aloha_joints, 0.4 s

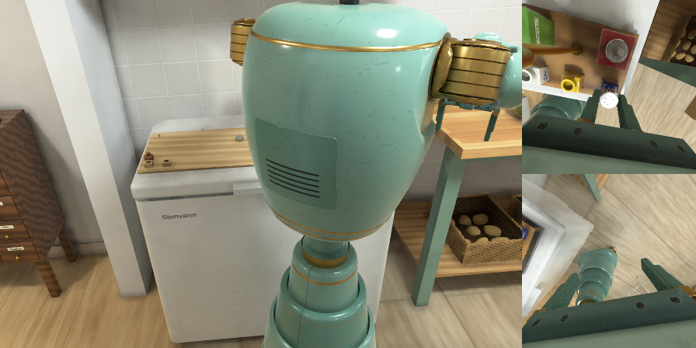R joints 76 54 -78 128 119 -116 112, 354 -210 200, 0 0 -100, 0 -100 0, 110. L joints 83 14 -101 82 108 -90 136, 468 39 100, 0 0 -100, 64 -77 0, 31. Torso joints 417. Base. Camera -722 -341 673, 68 51 -52, 58 -81 -4
[1.449, 0.249, -1.757, 1.436, 1.883, -1.571, 2.378, 0.28, 1.323, 0.940, -1.356, 2.242, 2.079, -2.029, 1.953, 1.00, 0.417, 0.000, 0.000, 0.000]

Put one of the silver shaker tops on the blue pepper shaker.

[1.439, 0.250, -1.758, 1.427, 1.873, -1.562, 2.369, 0.00, 1.323, 0.940, -1.356, 2.242, 2.079, -2.029, 1.953, 1.00, 0.417, 0.000, 0.000, 0.000]
